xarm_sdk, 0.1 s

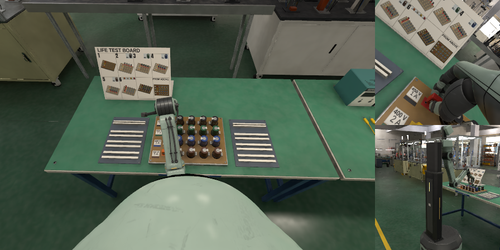R 640 102 66, 0 -1 -100, 100 2 0, 10, tips 20 40 148, 29 69 150, 8 68 150, -13 52 67. Base. Head 0 55. Camera 102 0 769, 57 0 -82, 0 -100 0
arm.set_servo_cartesian([640.2, 101.5, 66.4, 179.8, 0.7, 91.4])
arm.set_gripper_position(70)
arm.move_thumb(20.0, 40.2, 148.0)
arm.move_index(29.5, 69.4, 149.8)
arm.move_middle(7.5, 68.3, 150.0)
arm.move_ring(-13.5, 52.0, 67.0)
base.move(0.0, 0.0, 0.0)
head.move(0.0, 55.0)

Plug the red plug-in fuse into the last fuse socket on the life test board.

arm.set_servo_cartesian([640.2, 101.6, 61.3, 179.8, 0.7, 91.4])
arm.set_gripper_position(0)
arm.move_thumb(23.8, 69.0, 136.3)
arm.move_index(27.3, 53.8, 143.7)
arm.move_middle(6.8, 53.4, 142.8)
arm.move_ring(-13.5, 52.1, 67.0)
